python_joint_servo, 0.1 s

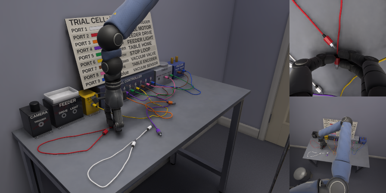R joints 95 26 -129 100 -53 -2 -152, 727 -151 4, 1 0 -100, 69 -72 1, 7, tips 0 -18 158, 15 9 160, -15 15 159. Torso joints 794. Camera 329 552 505, 33 -85 -41, -93 -36 0
arm.servo_j([1.664, 0.461, -2.256, 1.748, -0.927, -0.036, -2.652])
arm.gripper.move(0.007)
arm.move_thumb(0.000, -0.018, 0.158)
arm.move_index(0.015, 0.009, 0.160)
arm.move_middle(-0.015, 0.015, 0.159)
torso.move(0.794)

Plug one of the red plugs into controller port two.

arm.servo_j([1.667, 0.462, -2.255, 1.750, -0.929, -0.033, -2.651])
arm.gripper.move(0.000)
arm.move_thumb(0.000, -0.005, 0.152)
arm.move_index(0.015, 0.000, 0.154)
arm.move_middle(-0.015, 0.006, 0.155)
